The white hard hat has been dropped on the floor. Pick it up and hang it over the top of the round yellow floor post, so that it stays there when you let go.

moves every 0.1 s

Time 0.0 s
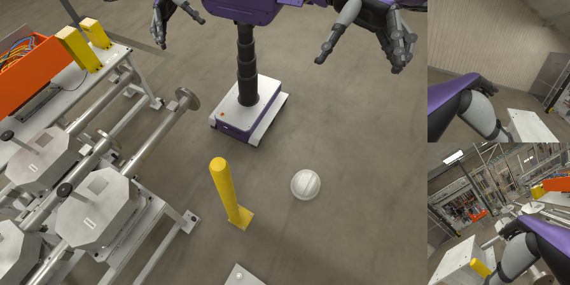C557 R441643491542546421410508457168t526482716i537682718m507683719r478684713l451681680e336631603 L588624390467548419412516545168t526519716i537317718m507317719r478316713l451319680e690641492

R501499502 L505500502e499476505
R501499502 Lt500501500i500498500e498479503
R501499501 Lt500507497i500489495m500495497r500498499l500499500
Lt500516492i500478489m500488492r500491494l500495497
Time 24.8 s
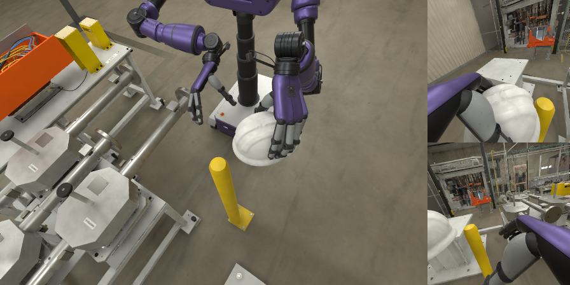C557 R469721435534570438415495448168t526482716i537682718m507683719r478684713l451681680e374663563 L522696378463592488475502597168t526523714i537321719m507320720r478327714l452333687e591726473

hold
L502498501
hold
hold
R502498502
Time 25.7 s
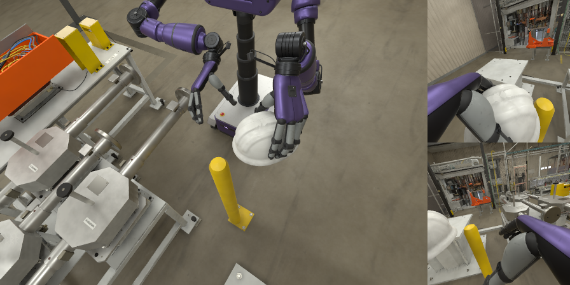C557 R469720435534570438415495448168t526482716i537682718m507683719r478684713l451681680e374663563 L522696378462592488475502597168t526523714i537321719m507320720r478327714l452333687e592726474

hold
L497498500
R501499502 L487497497501500500500
L477498494e482491492
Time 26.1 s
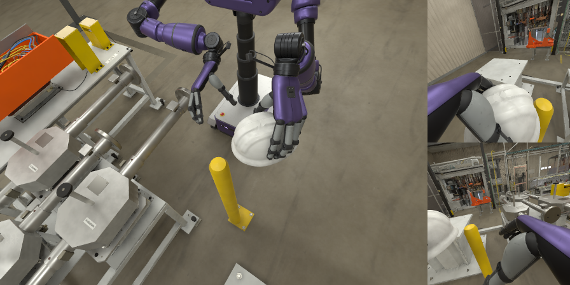C557 R470720435534570438415495448168t526482716i537682718m507683719r478684713l451681680e374663563 L520696377462592489475502597168t526523714i537321719m507320720r478327714l452333687e590726473

L469499491e478490492
L465499489e473490492
L461498488500500501500e470489493
L459498488
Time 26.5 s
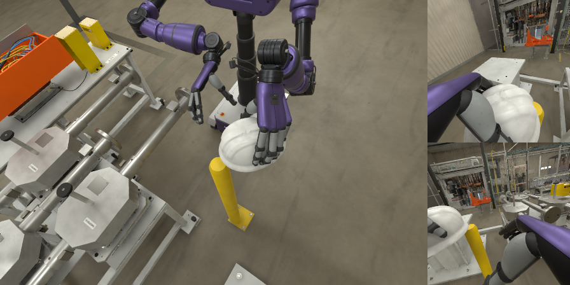C557 R470721435534570438415495448168t526482716i537682718m507683719r478684713l451681680e374663563 L507697373463592490475500597168t526523714i537321719m507320720r478327714l452333687e580721469

L459497487
L459497488498500502500
L461497489
L463499490
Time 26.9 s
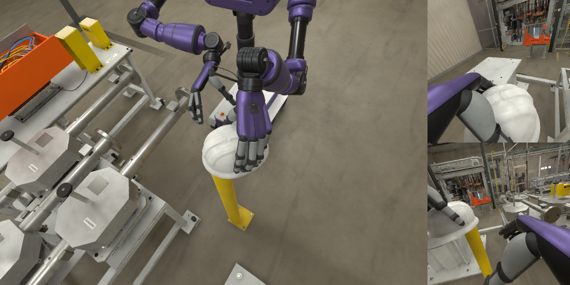C557 R470721435534570438415495448168t526482716i537682718m507683719r478684713l451681680e374663563 L487697366463593492475498597168t526523714i537321719m507320720r478327714l452333687e567715467

L467502491
L473506492
L481512495
L489516497
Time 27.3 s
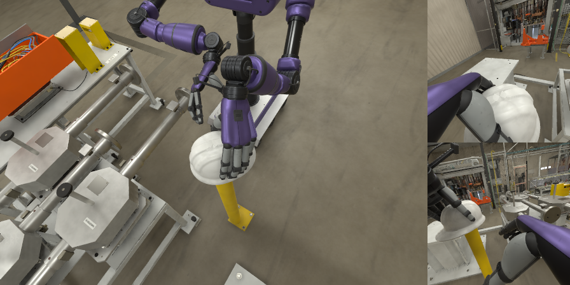C557 R469721435534570438415495448168t526482716i537682718m507683719r478684713l451681680e374663563 L474701362463593492475499597168t526523714i537321719m507320720r478327714l452333687e560713467

L495517500
L499515502
L500511502
L501506502e500502501
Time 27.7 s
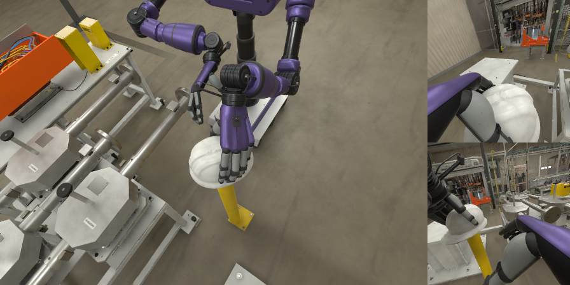C557 R470721435534570438415495448168t526482716i537682718m507683719r478684713l451681680e374663563 L473708361462592490475500597168t526523714i537321719m507320720r478327714l452333687e561717471

L501502501500499501500t500484502r500503500e498498498
L501498501
hold
hold
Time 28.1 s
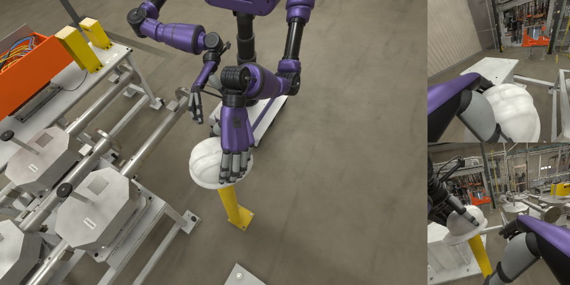C557 R470721435534570438415495448168t526482716i537682718m507683719r478684713l451681680e374663563 L473709361461592490474500597168t527523714i537320719m507320720r478328713l452333687e562718471

hold
hold
L501498501499500500500
L501498501
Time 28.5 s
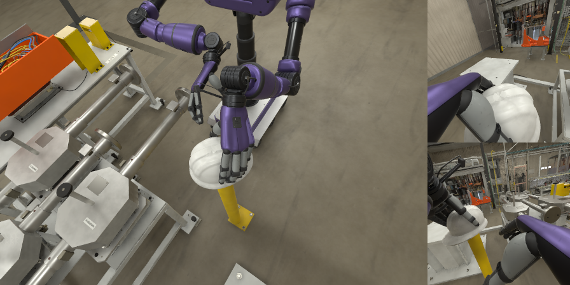C557 R470721435534570438415495448168t526482716i537682718m507683719r478684713l451681680e374663563 L473709361462592489474501597168t527523713i537321719m507321720r478328713l452333687e562718471

L501499501499500500500
L501500501t498483503i499516504r500503501
L501501501
hold
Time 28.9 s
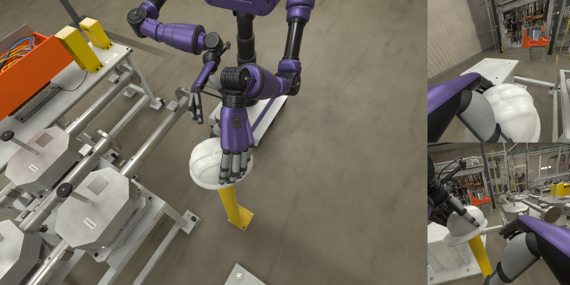C557 R470721435534570438415495448168t526482716i537682718m507683719r478684713l451681680e374663563 L473710361462592489474501597168t527524713i537321719m507321720r478328714l452333687e562719471

L501499502
L501499502
hold
hold
hold
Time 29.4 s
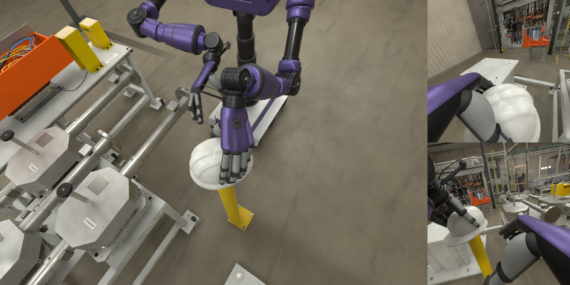C557 R470721435534570438415495448168t526482716i537682718m507683719r478684713l451681680e374663563 L473711361462592489474501597168t527523713i537321719m507321720r478328714l452333687e563719471

L501498502t497487502i499513503m501508500r500501500
Lt498489502i499511503m501507501
L501499501t498491501i499510502m501506500r501500500
L501500501t499493501i500509502
Lt499493501m500506500
Lt499494501i500507502
Li499507502r499500500
Lt499494501m500505501
Lt499494501
Li500507502
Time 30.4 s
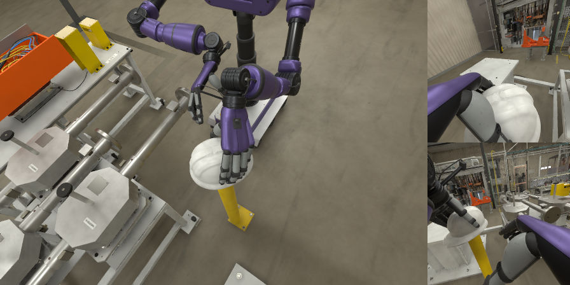C557 R470721435534570438415495448168t526482716i537682718m507683719r478684713l451681680e374663563 L473711361462592489474501597168t526525712i537321719m507320720r478327714l452333687e563720472

Lt499495501i500506502m500504500r500499499
L500498501500500499500t499497501m500503500
Li499505501
Lt499497500r500501500
Lt500497500i500503501
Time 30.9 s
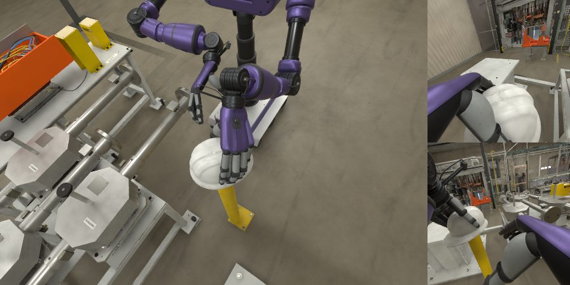C557 R470721435534570438415495448168t526482716i537682718m507683719r478684713l451681680e374663563 L473711361463592489474501597168t526526712i537322719m507321720r478326713l452333687e562719471

Lm500502500
Lt500498501
hold
hold
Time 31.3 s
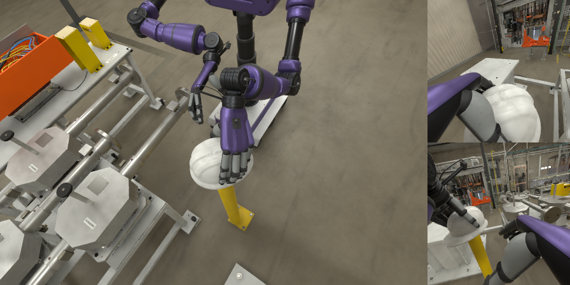C557 R470721435534570438415495448168t526482716i537682718m507683719r478684713l451681680e374663563 L473711361462592489474501597168t526527712i537321719m507321719r478327713l452333687e562719471

Li499503501m500501500
hold
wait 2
L500498500
hold
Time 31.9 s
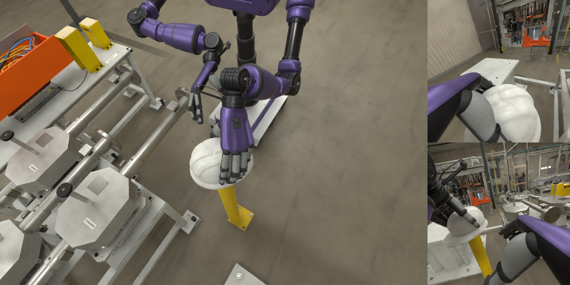C557 R470721435534570438415495448168t526482716i537682718m507683719r478684713l451681680e374663563 L473711361462592489474501597168t526527712i537320719m507321719r478327713l452333687e562719471

hold
L501499501500500500500
hold
hold
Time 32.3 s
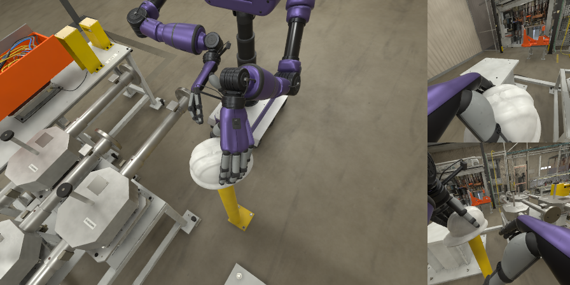C557 R470721435534570438415495448168t526482716i537682718m507683719r478684713l451681680e374663563 L473711361463592489474501597168t526527711i536321719m507321719r478327713l452333687e562719471

L501499500
Li500502500
L501498500
L501498500
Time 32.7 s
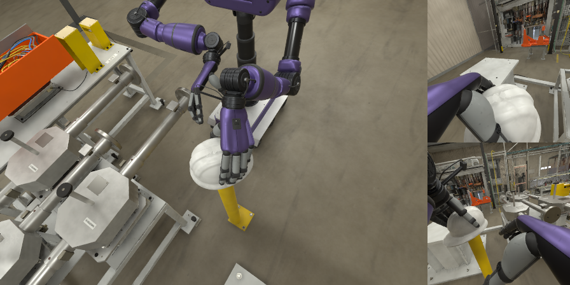C557 R470721435534570438415495448168t526482716i537682718m507683719r478684713l451681680e374663563 L473711360463592489475501597168t526527711i536322719m507321719r478327713l452333687e562719471

L501498500t500496501
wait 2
Lt499499501i500501500l500499500
Lt498499500
hold
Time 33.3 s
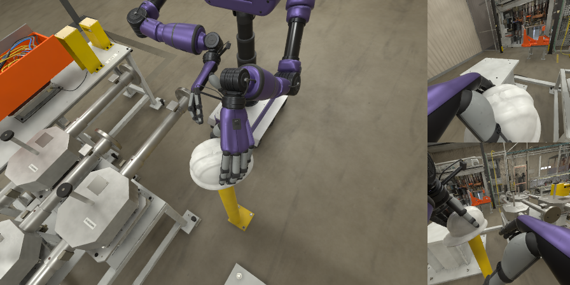C557 R470721435534570438415495448168t526482716i537682718m507683719r478684713l451681680e374663563 L473711360463592489474501597168t525527712i537322719m507321719r478327713l452333687e562719471

Lt499499500l500501500
hold
hold
hold
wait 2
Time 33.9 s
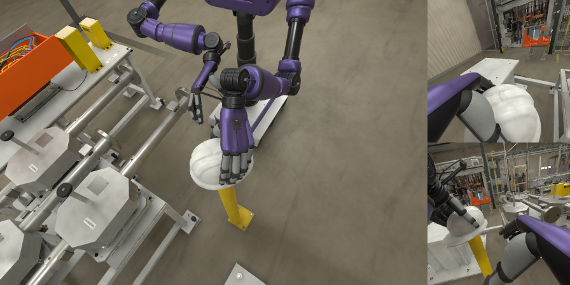C557 R470721435534570438415495448168t526482716i537682718m507683719r478684713l451681680e374663563 L473711360463592489474501597168t524528711i537322719m507321719r478327713l452334687e562719471

Lt499499501m500501500
Lt499499500m500501500
Lt498499500m500500501
Lm500499500
Lm500501500
Lm500501500
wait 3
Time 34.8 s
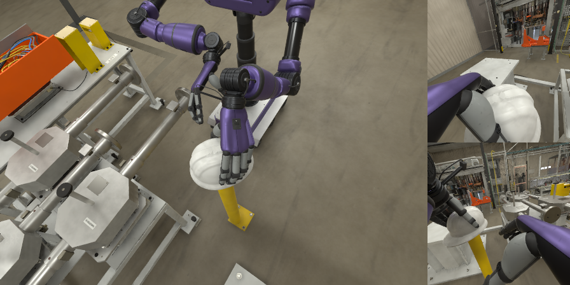C557 R470721435534570438415495448168t526482716i537682718m507683719r478684713l451681680e374663563 L473711360463592489474501597168t523528711i537322719m507321720r478327713l452334687e562719471

Lt499499500
Lt499503499
hold
Lt499504499
L500500501t499504499
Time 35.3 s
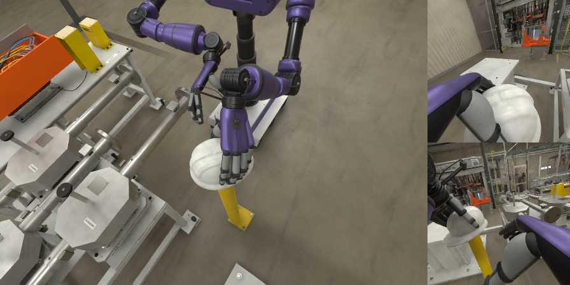C557 R470721435534570438415495448168t526482716i537682718m507683719r478684713l451681680e374663563 L473711360463592489474501597168t522531710i537322719m507321720r478327713l452334687e562719471

Lt499504498
Lt499504498
Lt500504498
Lt497504498
Lt497504498
Lt496504498
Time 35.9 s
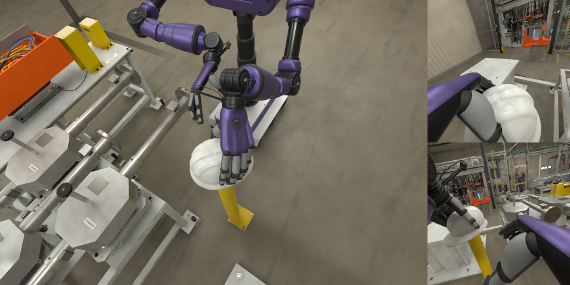C557 R470721435534570438415495448168t526482716i537682718m507683719r478684713l451681680e374663563 L473711360463592489474501597168t519539707i537322719m507321720r478327713l452334687e562719471

Lt495503498
Lt494505497
L501499502t499504498
Lt505505498
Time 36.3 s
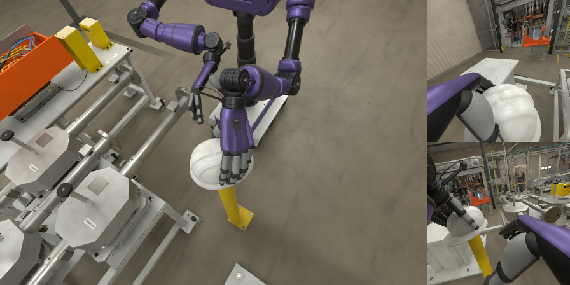C557 R470721435534570438415495448168t526482716i537682718m507683719r478684713l451681680e374663563 L473711360463592489474501597168t513545703i537322718m507321720r478327713l452334687e562719471

L500499502t507504499
L500499503t504504499
Lt502503499
Lt500501499
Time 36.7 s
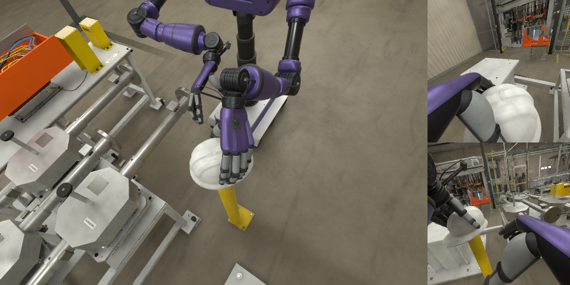C557 R470721435534570438415495448168t526482716i537682718m507683719r478684713l451681680e374663563 L473711361463592489474501597168t520543706i537322718m507321720r478327713l452334687e562719471

Lt500501499
Lt500501499
Lt500504498
Lt500504498
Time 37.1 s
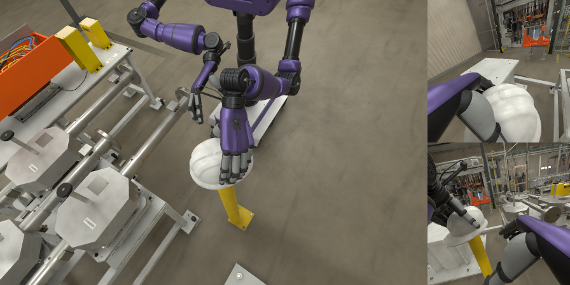C557 R470721435534570438415495448168t526482716i537682718m507683719r478684713l451681680e374663563 L473712361463592489474501597168t520547703i537322718m507321720r478327713l452334687e562719471

Lt499504498
Lt500501499
Lt500501499
L500498502t501501499
Lt500503498
